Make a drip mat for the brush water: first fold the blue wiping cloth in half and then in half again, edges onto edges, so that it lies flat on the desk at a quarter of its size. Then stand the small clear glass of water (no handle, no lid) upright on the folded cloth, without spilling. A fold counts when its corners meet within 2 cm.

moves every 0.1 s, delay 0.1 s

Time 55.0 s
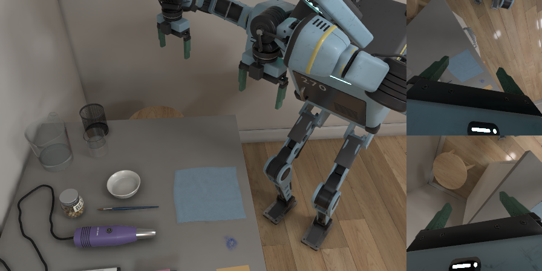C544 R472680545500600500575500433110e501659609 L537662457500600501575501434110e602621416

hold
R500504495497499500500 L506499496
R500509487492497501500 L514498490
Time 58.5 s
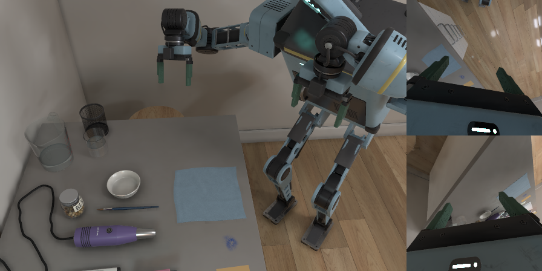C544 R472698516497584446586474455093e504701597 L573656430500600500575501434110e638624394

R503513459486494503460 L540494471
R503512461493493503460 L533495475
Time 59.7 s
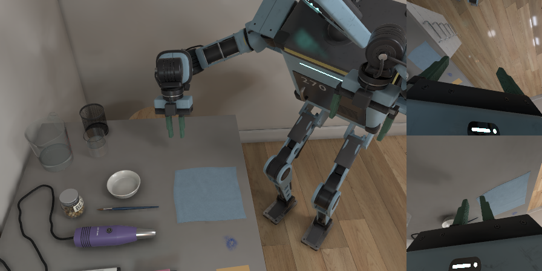C544 R476711462505595470599491486026e484694546 L589654417500600500575500434110e656627390

R503508452512491504500e499476442
R503508451511492503500e506478439
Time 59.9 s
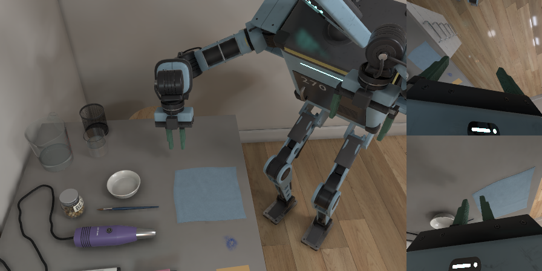C544 R477713452504598479600494492026e484689533 L589654417500600500575500434110e656627390

R503509451511492503500
R503509450511491503500
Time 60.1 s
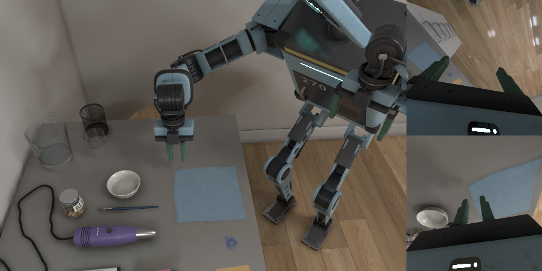C544 R478714441503599488600497498026e486685520 L589654417500600500575500434110e656627390

R503508457509493503500
R502506468507495503500
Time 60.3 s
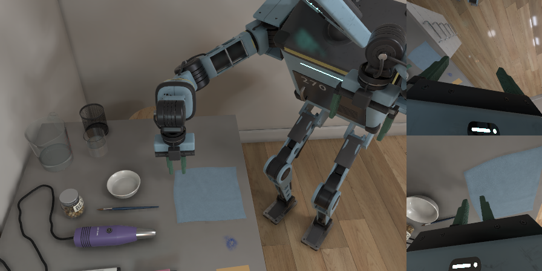C544 R478716431501600497600499503026e492680506 L589654417500600500575500434110e656627390

R501504483504497502500
R500502494
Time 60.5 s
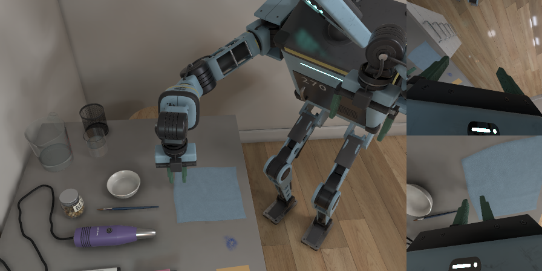C544 R478717427500600501600500506026e496677500 L589654417500600500575500434110e656627390

R499501499
hold
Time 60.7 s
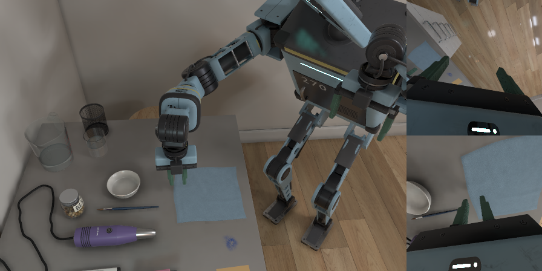C544 R478717426500600500600500506026e496677500 L589654417500600500575500434110e656627390

hold
R499508499
R497518497
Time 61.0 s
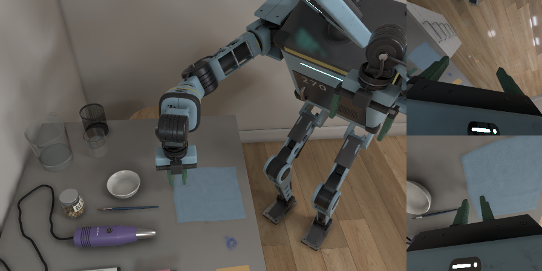C544 R478717426499600500600501506026e496678500 L589654417500600500575500434110e656627390

R496524496
R496524495
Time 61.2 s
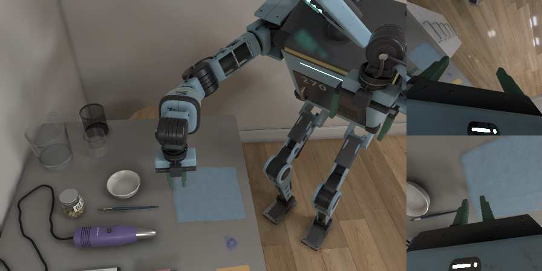C544 R477722426500600500600500506026e497680499 L589654417500600500575500434110e656627390

R498520497
R499514499
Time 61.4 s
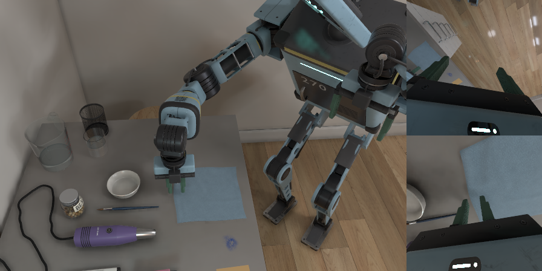C544 R477727425500600501600500506026e498681498 L589654417500600500575500434110e656627390

R500507500
hold
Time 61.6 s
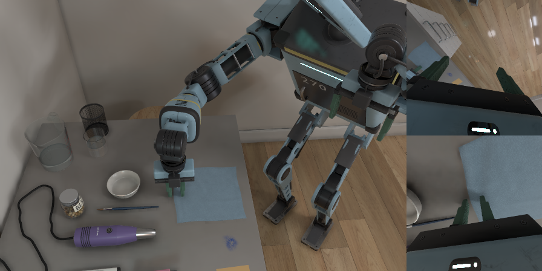C544 R476729425500600500600500506026e499682498 L589654417500600500575500434110e656627390

R500501500
hold
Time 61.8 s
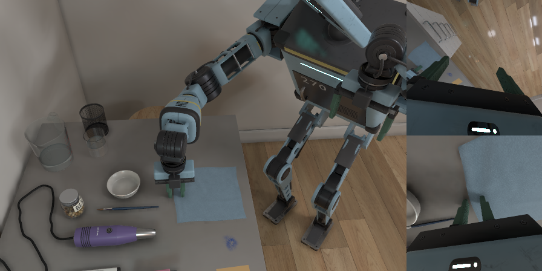C544 R476730425500600500600500506026e498682498 L589654417500600500575500434110e656627390

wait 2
R500503500500501500495
R501503500
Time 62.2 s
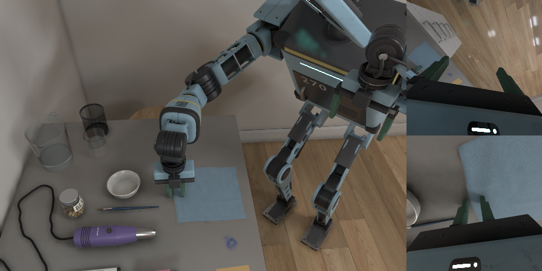C544 R477730425500600500600500505021e499682498 L589654417500600500575500434110e656627390

R502503500500500500492
R502503500
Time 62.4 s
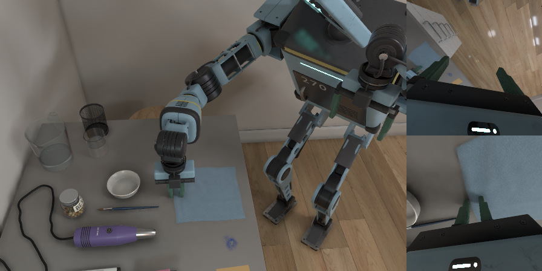C544 R477730425500600500600500505013e499682498 L589654417500600500575500434110e656627390

R502503501500500500497
hold
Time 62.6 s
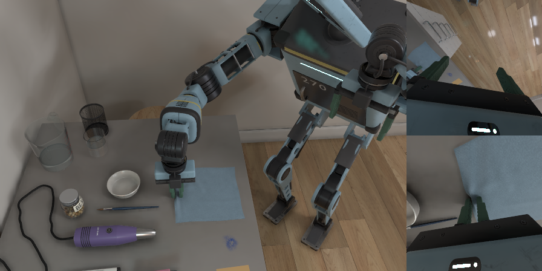C544 R477730425500600500600500505010e498682499 L589654417500600500575500434110e656627390

R502503500500500500497
R502503500
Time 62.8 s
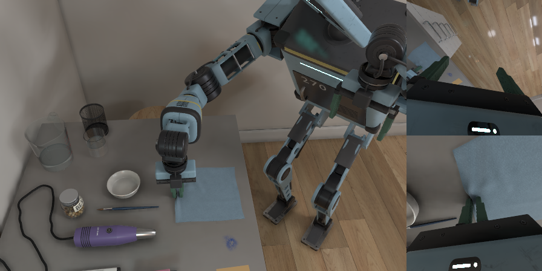C544 R478730425500600500600500505004e498683499 L589654417500600500575500434110e656627390

R502503501500500500504
hold
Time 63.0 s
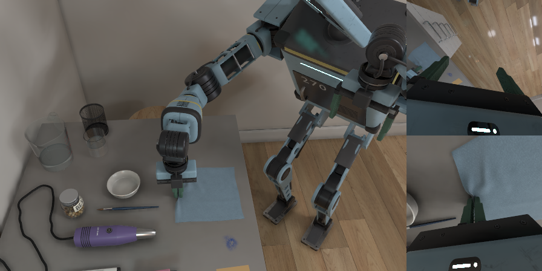C544 R478730425499600500600501505007e498683499 L589654417500600500575500434110e656627390

R501503500501500499495
R501501500
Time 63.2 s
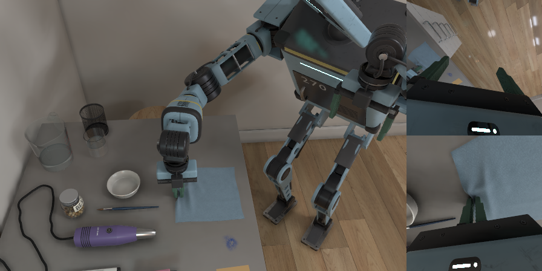C544 R478730425500600500600500505003e498683499 L589654417500600500575500434110e656627390

R500498500500500500500
R500497501
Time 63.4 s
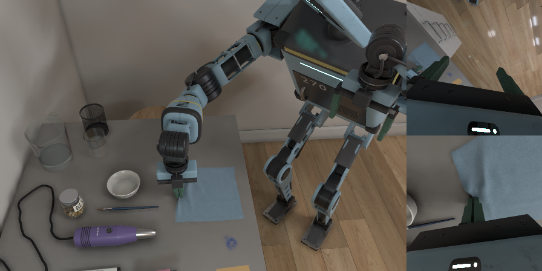C544 R478729425500600500600500505002e498683499 L589654417500600500575500434110e656627390

hold
R500498500500500503500
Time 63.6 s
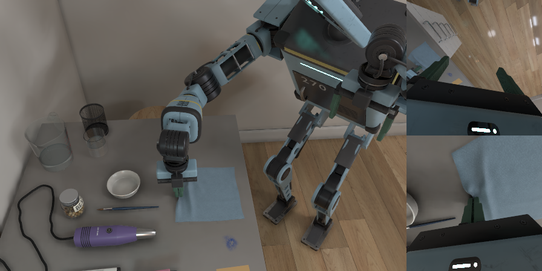C544 R479729425500600500600500505002e498683499 L589654417500600500575500434110e656627390

R500497499499500508500
R501495500499500513500
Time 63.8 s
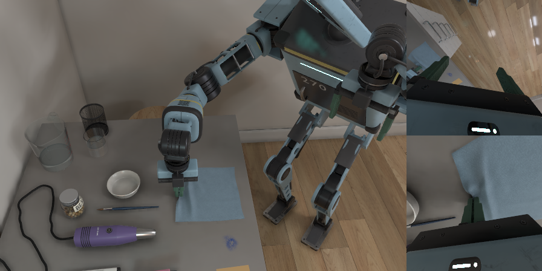C544 R479728425494600499600506505002e498683500 L589654417500600500575500434110e656627390

R502494501499500516500
R504494500499500517500
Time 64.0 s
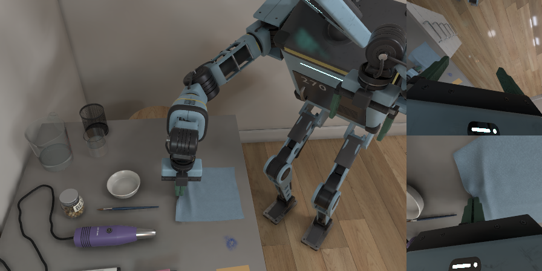C544 R479727425482598499598518505002e497684501 L589654417500600500575500434110e656627390

R505495500499500517500e497499503
R506495501499500518500
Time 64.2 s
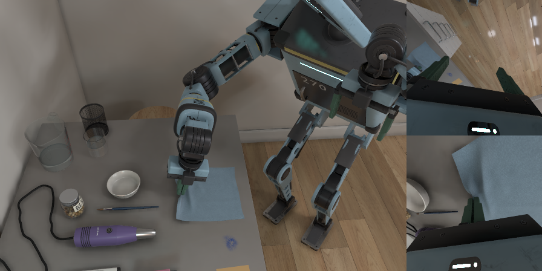C544 R480726425470595498595530505002e496684502 L589654417500600500575500434110e656627390

R507494501499500518500
R509493501499500517500
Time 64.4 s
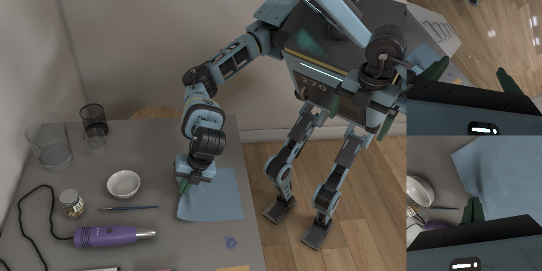C544 R482724425457590497590543505002e496684502 L589654417500600500575500434110e656627390

R511493500499500518500
R514494501499500518500
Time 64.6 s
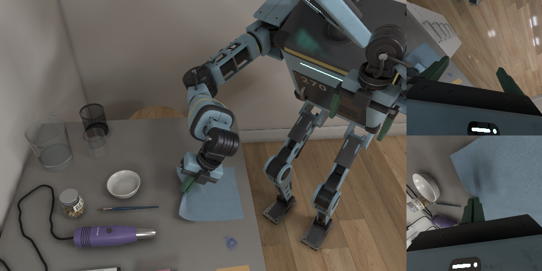C544 R484723425445583497583555505002e497684502 L589654417500600500575500434110e656627390

R516494501499500518500
R520494502499500518500
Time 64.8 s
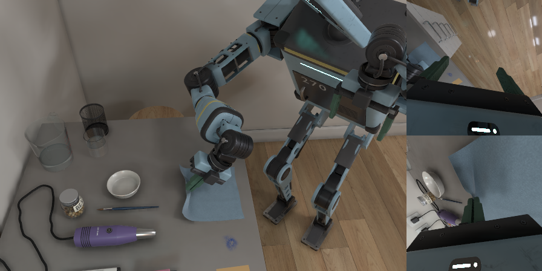C544 R487721425434575496575566504002e498685500 L589654417500600500575500434110e656627390

R526494502499501517500
R534496502500501514500e513489481
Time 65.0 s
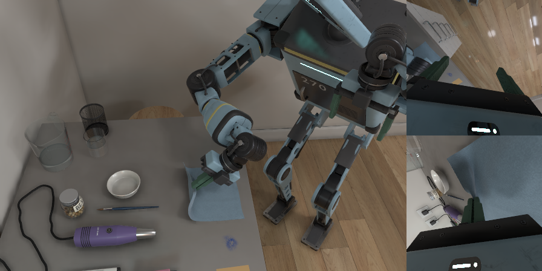C544 R493720426425566495565576503002e501685497 L589654417500600500575500434110e656627390

R540497502500500510500e513467474
R539499503500500506500e515462474
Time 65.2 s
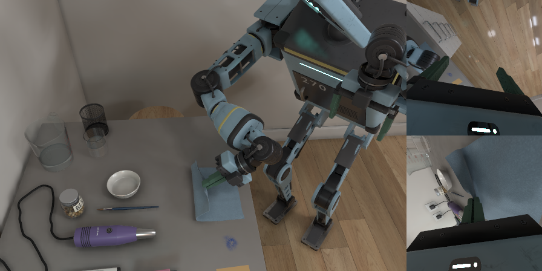C544 R502719426419559495559581503002e503679492 L589654417500600500575500434110e656627390

R536501504e517472478
R524502503501501500500e513485486
